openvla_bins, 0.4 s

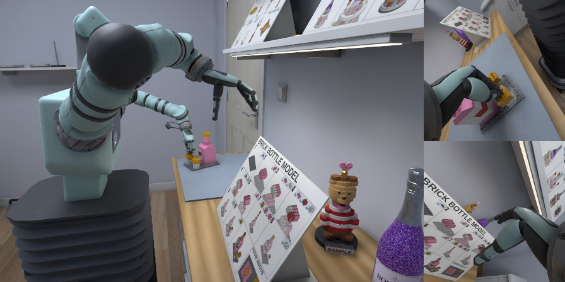R 55 -71 648, 23 97 5, 97 -22 -14, 81, tips 13 -10 103, 18 89 104, 3 89 105. L -112 57 1304, 2 96 29, -52 -24 82, 0, tips 12 -41 103, 18 -38 104, 4 -38 102. Base. Camera 504, -2 -96 -29

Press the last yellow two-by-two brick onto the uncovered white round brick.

128 128 128 128 128 128 255 128 128 128 128 128 128 128 128 128 129 124 127 128 128 128 0 128 128 128 128 128 128 128 128 128 128 128 128
